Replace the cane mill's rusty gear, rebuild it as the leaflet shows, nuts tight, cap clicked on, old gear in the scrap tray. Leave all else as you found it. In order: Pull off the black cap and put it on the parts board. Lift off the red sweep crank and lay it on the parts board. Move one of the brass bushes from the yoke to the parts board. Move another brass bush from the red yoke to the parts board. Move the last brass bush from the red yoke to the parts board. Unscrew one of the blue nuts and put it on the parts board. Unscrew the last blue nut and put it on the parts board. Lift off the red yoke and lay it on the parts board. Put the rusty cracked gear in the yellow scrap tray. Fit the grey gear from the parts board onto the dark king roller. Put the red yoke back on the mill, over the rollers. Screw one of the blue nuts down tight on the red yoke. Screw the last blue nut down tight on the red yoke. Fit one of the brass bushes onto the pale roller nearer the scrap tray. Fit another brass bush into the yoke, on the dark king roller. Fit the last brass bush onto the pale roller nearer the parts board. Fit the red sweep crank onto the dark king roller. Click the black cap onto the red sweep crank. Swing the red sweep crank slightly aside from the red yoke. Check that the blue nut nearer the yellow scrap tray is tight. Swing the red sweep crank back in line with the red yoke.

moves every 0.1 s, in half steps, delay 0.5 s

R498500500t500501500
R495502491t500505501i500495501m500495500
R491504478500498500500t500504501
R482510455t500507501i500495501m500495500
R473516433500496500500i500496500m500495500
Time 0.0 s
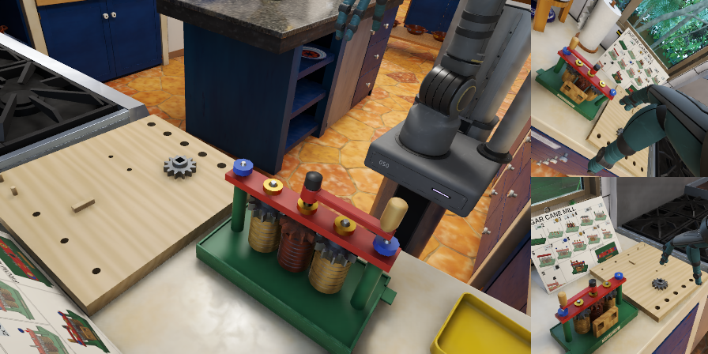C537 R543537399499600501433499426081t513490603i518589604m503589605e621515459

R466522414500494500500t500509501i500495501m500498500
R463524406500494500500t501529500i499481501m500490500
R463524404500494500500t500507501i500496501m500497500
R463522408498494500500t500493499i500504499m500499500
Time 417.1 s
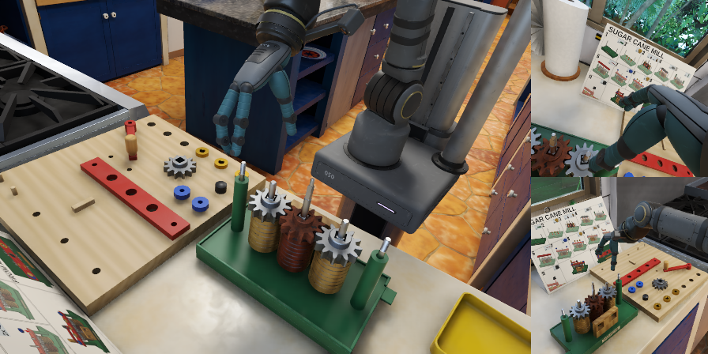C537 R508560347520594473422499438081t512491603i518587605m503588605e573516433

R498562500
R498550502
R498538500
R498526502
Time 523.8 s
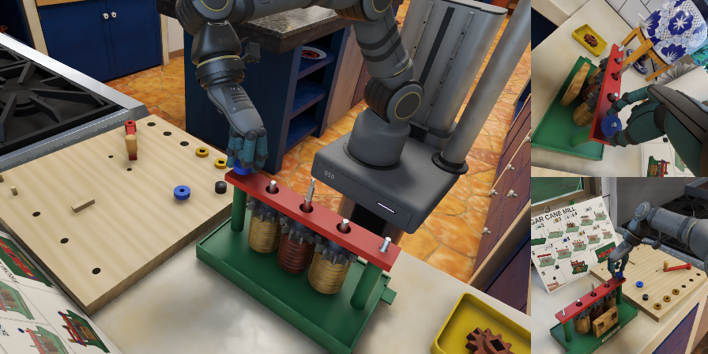C537 R500578358499600499554499416007t501526605i525554605m505537562e546528424

Rt503499500i496501500
Rt501496500i498503500
Rt500494500i499505500
Rt497496500i502503500
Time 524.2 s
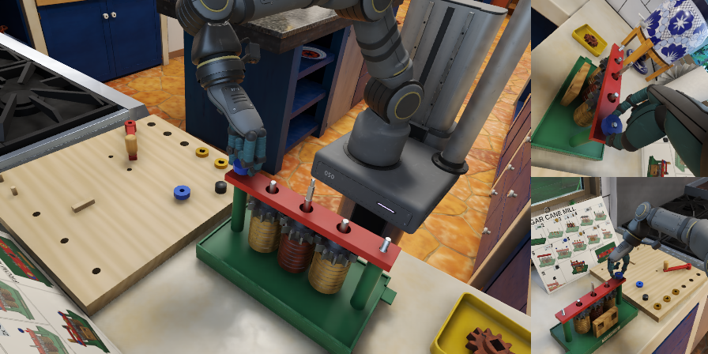C537 R500578358499600499554499416012t507523605i518557605m505537562e546528424

Rt492499500i508500500
Rt486504500i513496500
Rt485508499i514493500
Rt491509499i509492499
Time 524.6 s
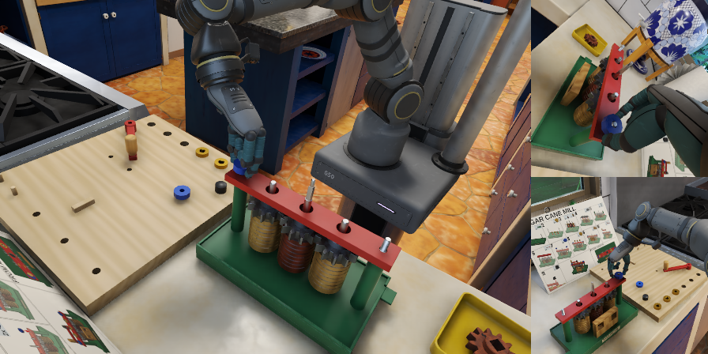C537 R500578358499600499554499416017t512519605i512560605m505537562e546528424

Rt500510500i501491499
Rt508512500i495488498
Rt510512500i493488497
Rt510507500i494491497
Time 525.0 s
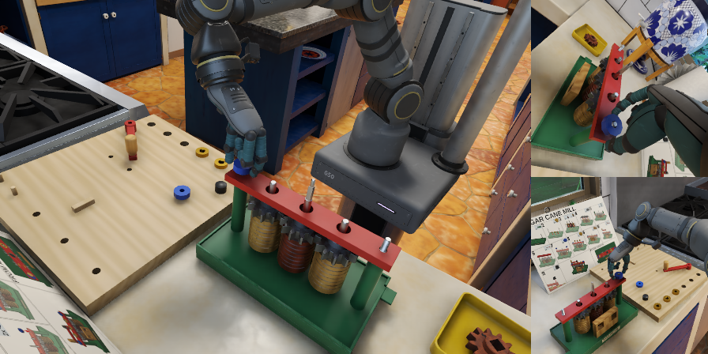C537 R500578358499600499554499416018t501518605i522560605m505537562e546528424

Rt510506500i494491497
Rt510506499i493491497
Rt511506498i493491496
Rt511507498i492491496
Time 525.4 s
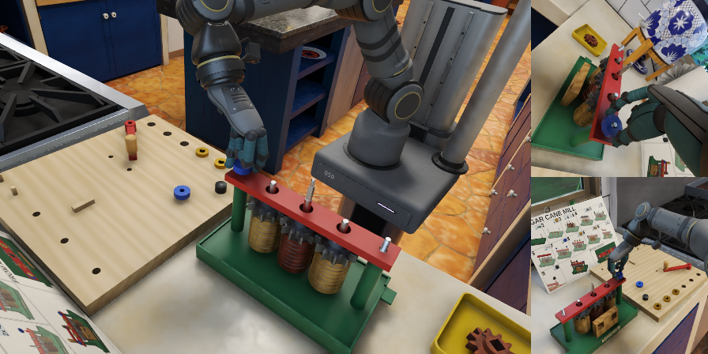C537 R500578358499600499554499416005t498528605i527552605m505537562e546528424

Rt512508497i493491496
Rt511510497i493490496
Rt510511497
Rt508511497i497489497
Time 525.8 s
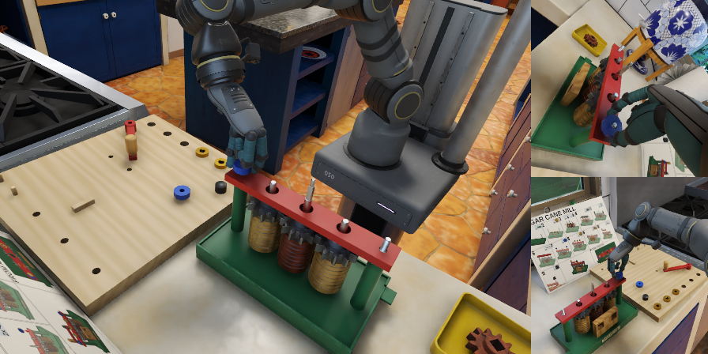C537 R500578358499600499554499416007t501526605i524554605m505537562e546528424

Rt503497500i498502500
Rt501494500i499505500
Rt500495500i501505500
Rt495497500i506502500
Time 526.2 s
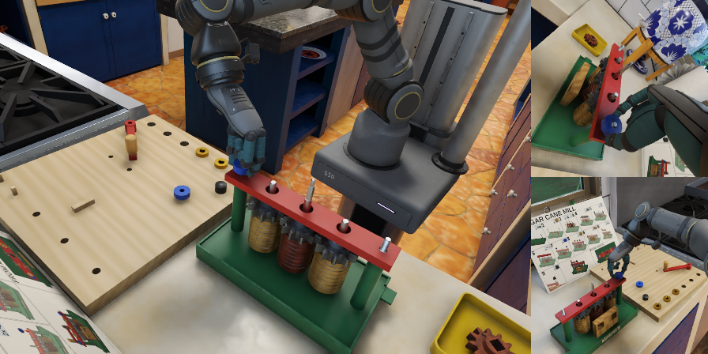C537 R500578358499600499554499416012t508522605i515557605m505537562e546528424

Rt488502500i511498500
Rt484506500i514494500
Rt488508499i511492500
Rt496509499i504491499
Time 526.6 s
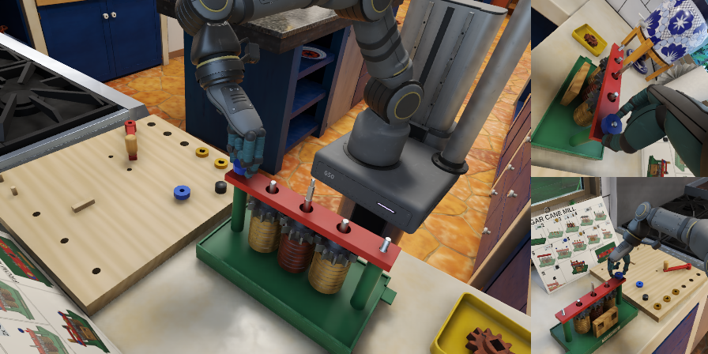C537 R500578358499600499554499416018t512519605i512561605m505537562e546528424

Rt505511500i497489498
Rt510513500i493487497
Rt510508500i493490497
Rt510506500
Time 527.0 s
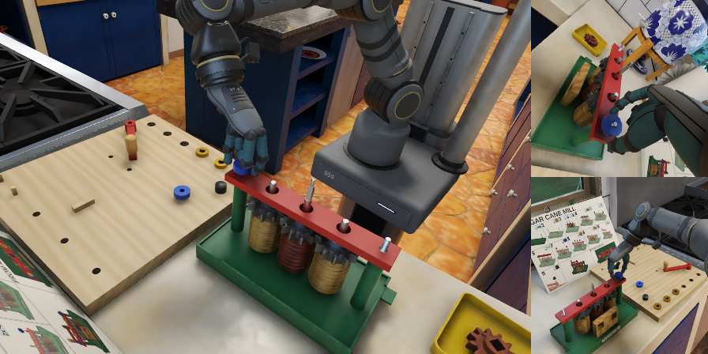C537 R500578358499600499554499416016t498520605i525559605m505537562e546528424

Ri493491497
Rt510506499i493491497
Rt511507498i493491496
Rt511508497i493491496
